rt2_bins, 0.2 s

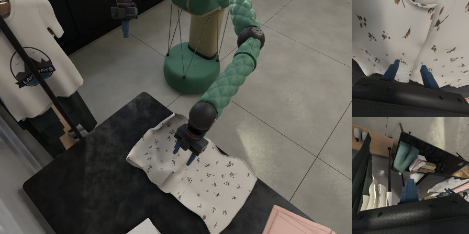R 767 156 967, 43 38 -82, -59 80 7, 0. L 1018 747 876, 38 -2 -92, 0 100 -3, 56. Camera 1302 956 1680, -41 -36 -84, -68 74 2

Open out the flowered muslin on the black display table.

0 128 128 128 128 128 128 255 128 128 117 128 130 128 125
